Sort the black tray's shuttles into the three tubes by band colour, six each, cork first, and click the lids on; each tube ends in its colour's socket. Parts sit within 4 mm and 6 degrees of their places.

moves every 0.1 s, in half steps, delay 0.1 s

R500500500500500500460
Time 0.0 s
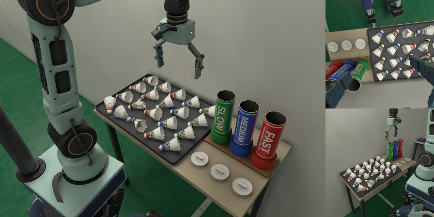C540 R508620439500600500417500556138e440537385

R498500504500500500460
R493500507500500500460
R487502515500500500460
R480506524500502500460
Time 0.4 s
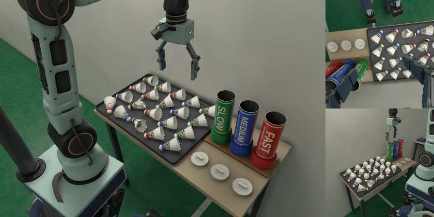C540 R507620441500600500417500556101e440537385

R473510536500504500460
R466512545500506502460
R459514553500512502470
R452518564500518504500
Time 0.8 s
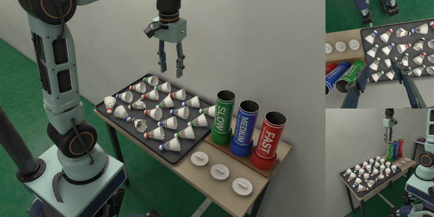C540 R500622450499600499420500561043e441537387

R450520572500522504500
R451524576500528504500
R454524572499530506500
R458524569499532506500
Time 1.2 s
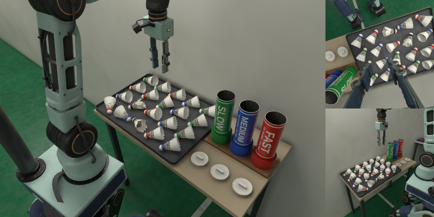C540 R489627466496600499434498575041e444539395

R460524565499534506500
R463524561499534506500
R463524561499534506500
R465526561499534506500
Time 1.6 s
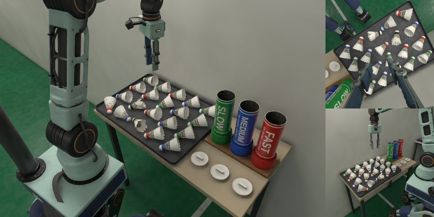C540 R481633480491600499455497589041e447542404

R467528557500532504500
R467528555500532504500
R465528557499534506500
R467530557499534506500
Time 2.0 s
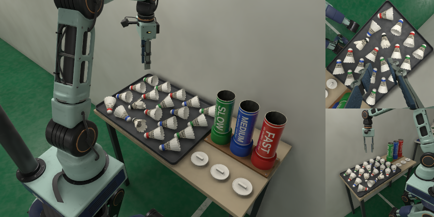C540 R473639492487599500479498598041e449547414

R467532555499534506500
R465532557501534506500
R467536559502532504500
R465540563499532506500
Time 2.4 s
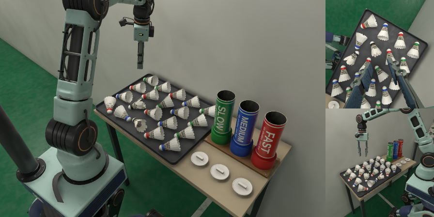C540 R466646505484599503504498600041e449552423

R462546565499532506500
R462552567500530504500
R462554565500526504500
R465558563502522504500
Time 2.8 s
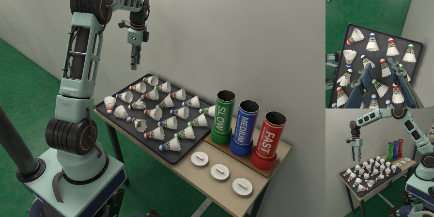C540 R458657519481598505526500597041e448561435

R465562559502516502500
R467564553502510500500
R472562546
R479558534502502500500
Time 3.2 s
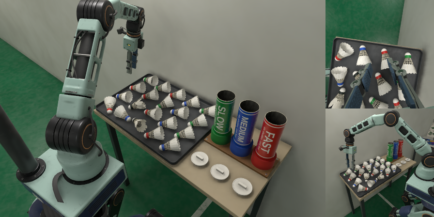C540 R450671530480598506534501594041e447571445

R484550525
R489544517
R491530511
R494520505
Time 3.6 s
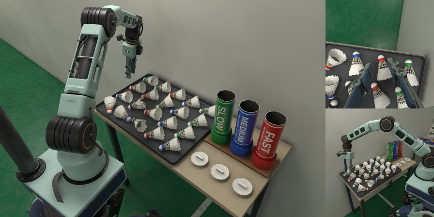C540 R448680534480598507535501594041e446577450

R498510504
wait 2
R500500500
R500502500
R500508500
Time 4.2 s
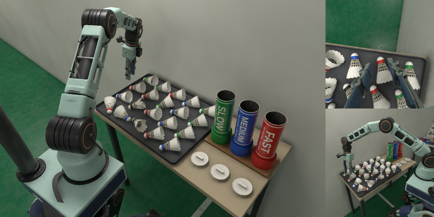C540 R447681535480598507535500594041e446578451

R498514500
R498522500
R496530500
R496538502
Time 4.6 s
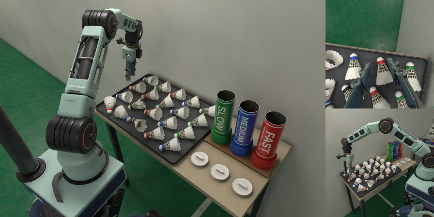C540 R447685535480598507535500594041e446580452

R496544502
R498546500
R498546500
R498540500
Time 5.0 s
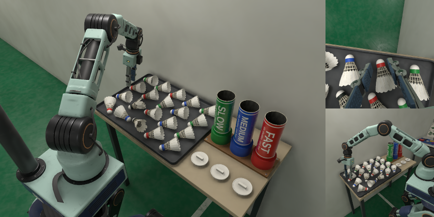C540 R446694535480598507535500594041e446585454

R500532500
R500524500
R500518500
R500510500
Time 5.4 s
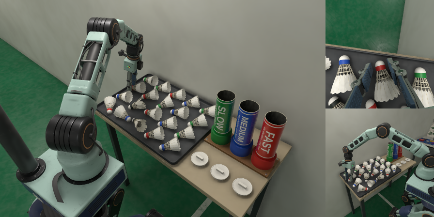C540 R446701535480598507535500594041e447588456

R500504500
hold
R500500500500498500479
hold
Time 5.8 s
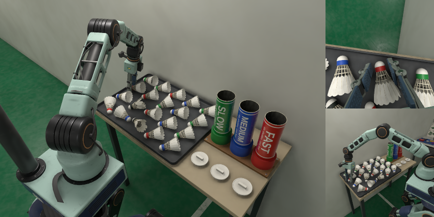C540 R446702535480598507535500594041e447588456

hold
hold
hold
hold
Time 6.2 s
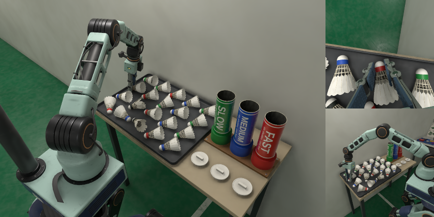C540 R446702535480598507534500594025e447588456

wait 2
R500494500
R500488500
R500476500
R500464500
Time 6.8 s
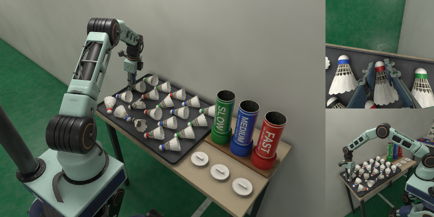C540 R446699535480598507534500594025e447587455

R500448500
R502438498
R506426495
R511416489498500498500
